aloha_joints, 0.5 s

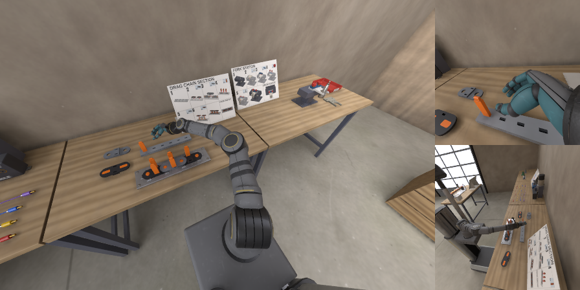R joints 27 79 66 62 -18 21 12, 687 196 106, -1 83 -56, 100 -1 -3, 26, tips 13 20 104, 17 59 105, 3 59 105. Torso joints 535. Base. Head -26 49. Camera 11 125 685, 59 -29 -75, -44 -90 0
[0.476, 1.379, 1.156, 1.089, -0.311, 0.364, 0.213, 0.32, 0.013, 0.020, 0.104, 0.017, 0.059, 0.105, 0.003, 0.059, 0.105, 0.535, 0.000, 0.000, 0.000, -0.450, 0.849]

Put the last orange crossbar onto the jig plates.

[0.401, 1.450, 1.154, 1.051, -0.324, 0.298, 0.169, 0.32, 0.013, 0.020, 0.104, 0.017, 0.059, 0.105, 0.003, 0.059, 0.105, 0.535, 0.000, 0.000, 0.000, -0.448, 0.849]
